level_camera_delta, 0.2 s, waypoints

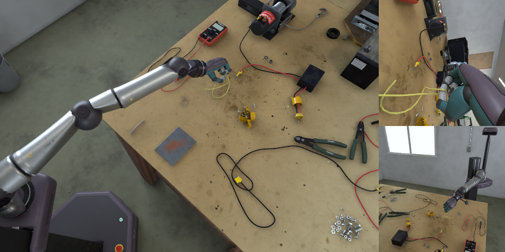R 140 927 663, 64 73 -23, 55 -23 80, 0, tips 17 40 106, 19 50 107, 7 45 63, -10 43 56, -22 41 51. Camera 1036, -1 90 44, 100 1 0

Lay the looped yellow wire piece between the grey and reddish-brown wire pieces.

R487477498500499500500t501506497i501494497m500500500r500500500l501499501
